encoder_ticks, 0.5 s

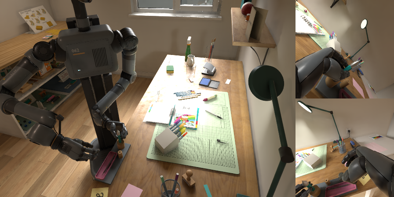R joints 31 60 -43 110 91 -38 24, 541 -76 190, -28 65 -71, 91 41 1, 30, tips 16 23 123, 26 70 125, 6 70 124, -13 40 67. L joints -20 3 -53 98 77 79 6, 409 53 88, 99 -10 -1, -10 -99 -1, 8, tips 17 -34 124, 25 -58 125, 6 -59 125, -13 -40 66. Torso joints 689. Base. Camera 1155 15 863, -78 22 -59, 30 95 -5
2396,2726,1560,3304,3087,1617,2324,30,16,23,123,26,70,125,6,70,124,-13,40,67,1825,2088,1447,3166,2921,2942,2116,8,17,-34,124,25,-58,125,6,-59,125,-13,-40,66,689,0,0,2048

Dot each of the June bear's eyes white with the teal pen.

2395,2726,1560,3305,3087,1618,2325,30,16,23,123,26,70,124,6,70,124,-13,40,67,1837,2112,1429,3200,2946,2961,2090,0,21,-66,109,23,-42,118,6,-42,117,-13,-40,60,689,0,0,2048
